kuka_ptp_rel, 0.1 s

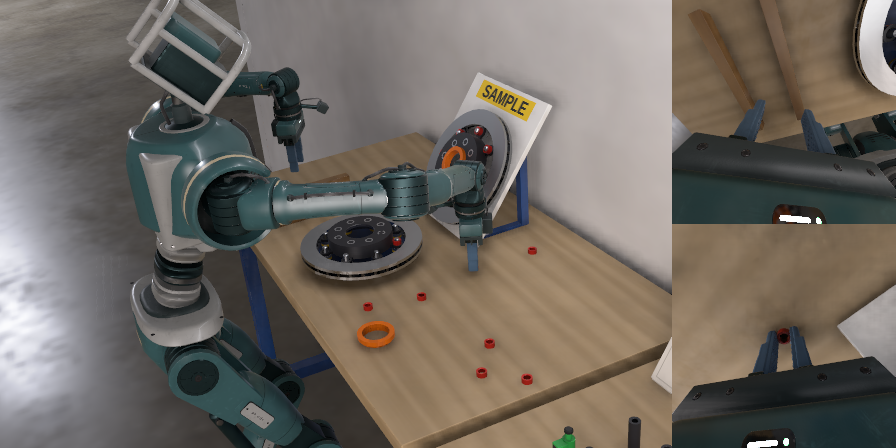R joints 92 34 -111 77 -83 71 72, 544 -210 15, 0 0 -100, 50 86 0, 18. L joints 91 72 -82 133 -84 96 -151, 328 268 148, 1 0 -100, -52 -85 0, 52. Torso joints 379. Base. Camera -235 -1625 968, 29 84 -45, 92 -38 -13

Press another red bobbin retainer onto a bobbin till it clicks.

R: GRIP(12.4)
